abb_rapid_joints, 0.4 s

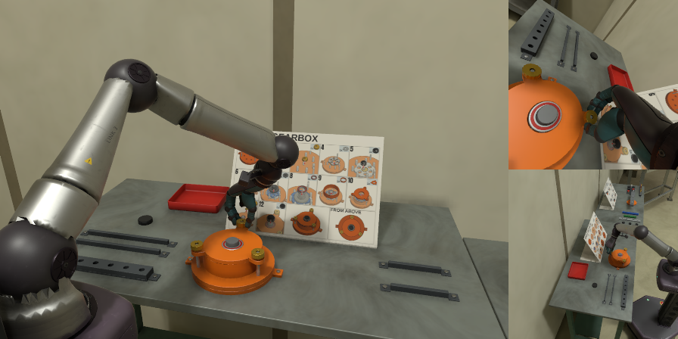R joints -1 57 -47 81 -106 -84 48, 561 -133 86, 0 0 -100, 36 93 0, 20, tips 15 28 124, 24 64 125, 6 64 124, -9 40 60, -21 40 54. Torso joints 715. Base. Camera -298 -445 586, 89 29 -36, 30 -95 -1
MoveAbsJ [-0.9,56.5,-46.5,81.1,-105.9,-84.2,47.6], vmax, fine, tool0;
g_MoveTo 20.5;
Set_thumb [14.7,28.3,123.8];
Set_index [23.6,64.1,124.6];
Set_middle [5.5,63.6,124.5];
Set_ring [-9.5,39.8,60.4];
Set_little [-20.6,39.6,54.2];
Set_torso [714.7];
Set_base [0.0,0.0,0.0];

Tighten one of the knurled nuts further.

MoveAbsJ [-15.7,48.2,-53.1,104.7,-84.0,-51.0,77.1], vmax, fine, tool0;
g_MoveTo 5.5;
Set_thumb [15.8,39.1,120.9];
Set_index [22.4,58.9,123.5];
Set_middle [5.5,58.4,122.4];
Set_ring [-9.4,40.7,58.8];
Set_little [-20.6,39.6,52.1];
Set_torso [715.8];
Set_base [0.1,0.1,0.0];
